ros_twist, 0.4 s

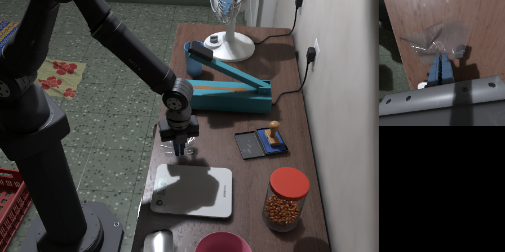R 444 298 835, 0 0 -100, 46 89 0, 4. Camera 1104 -221 1759, -55 46 -70, 64 77 0

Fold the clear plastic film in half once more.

twist: {linear: {x: 0.000, y: 0.000, z: 0.005}, angular: {x: 0.00, y: 0.00, z: 0.00}}
gripper: {position: 0.027}
